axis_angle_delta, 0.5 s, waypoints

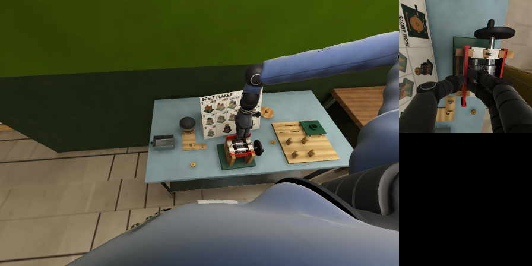R 527 -338 173, -12 1 -99, -99 9 12, 1, tips 0 -12 176, 15 11 178, -15 12 178. Base. Camera 125 -23 895, 53 -11 -84, -20 -98 0

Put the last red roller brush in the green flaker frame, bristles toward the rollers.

position: 0.0 0.0 -0.8; rotation: 0.40 -0.92 -0.01 0.8; gripper: 0.0; thumb: 0.0 0.8 -0.3; index: 0.0 -1.0 -0.4; middle: 0.0 -0.7 -0.3
base: 0.0 0.0 0.0
